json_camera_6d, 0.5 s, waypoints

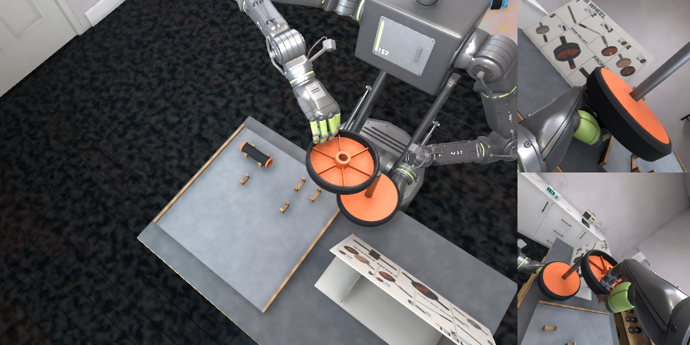R 164 -94 959, 16 72 67, 50 53 -68, 3, tips 12 36 124, 21 56 125, 8 53 126, -13 56 121, -27 62 109. L 309 93 1144, -95 28 14, -18 -86 48, 26, tips 15 -25 124, 21 -66 125, 4 -66 125, -13 -66 122, -28 -63 109. Base. Camera 1156, -8 -44 -89
{"right": {"position": [0.164, -0.094, 0.959], "rotation": [0.849, -0.450, 0.278, 0.503, 0.527, -0.685], "gripper": 0.003, "thumb": [0.012, 0.036, 0.124], "index": [0.021, 0.056, 0.125], "middle": [0.008, 0.053, 0.126], "ring": [-0.013, 0.056, 0.121], "little": [-0.027, 0.062, 0.109]}, "left": {"position": [0.309, 0.093, 1.144], "rotation": [-0.252, -0.427, -0.868, -0.185, -0.859, 0.477], "gripper": 0.026, "thumb": [0.015, -0.025, 0.124], "index": [0.021, -0.066, 0.125], "middle": [0.004, -0.066, 0.125], "ring": [-0.013, -0.066, 0.122], "little": [-0.028, -0.063, 0.109]}, "base": [0.000, 0.000, 0.000]}

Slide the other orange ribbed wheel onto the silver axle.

{"right": {"position": [0.228, -0.095, 0.959], "rotation": [0.809, -0.500, 0.307, 0.556, 0.486, -0.674], "gripper": 0.000, "thumb": [0.015, 0.067, 0.110], "index": [0.020, 0.042, 0.119], "middle": [0.005, 0.040, 0.118], "ring": [-0.012, 0.050, 0.118], "little": [-0.027, 0.062, 0.109]}, "left": {"position": [0.309, 0.094, 1.145], "rotation": [-0.255, -0.425, -0.869, -0.185, -0.860, 0.475], "gripper": 0.011, "thumb": [0.015, -0.058, 0.112], "index": [0.020, -0.046, 0.118], "middle": [0.004, -0.055, 0.121], "ring": [-0.012, -0.061, 0.120], "little": [-0.028, -0.063, 0.109]}, "base": [0.000, 0.000, 0.000]}
